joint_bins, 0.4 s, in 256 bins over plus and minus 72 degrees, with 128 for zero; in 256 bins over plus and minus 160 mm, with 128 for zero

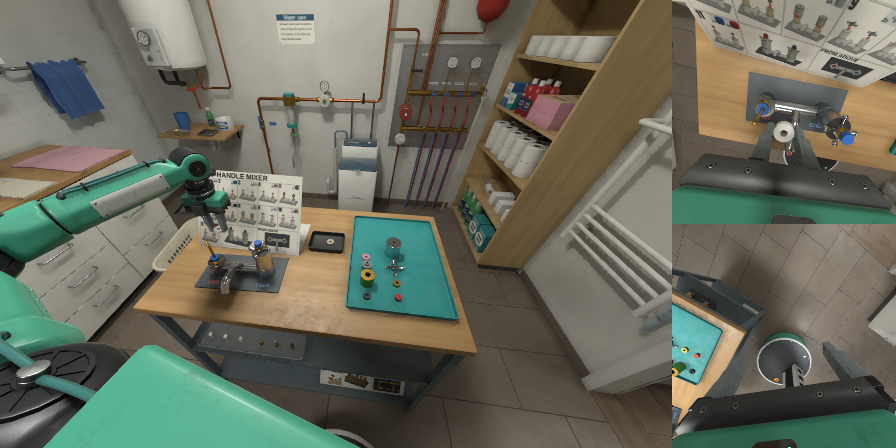R joints 100 83 -82 123 -79 104 -104, 420 -421 1142, 0 0 -100, -57 -82 0, 110. L joints 58 82 -56 101 87 -93 33, 495 551 1024, 0 0 -100, 27 -96 0, 29. Torso joints 680. Base. Camera 133 30 1480, 71 26 -65, 35 -94 0

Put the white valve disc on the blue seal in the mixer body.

128 128 128 128 128 128 128 255 123 137 127 126 131 135 119 54 128 128 128 128
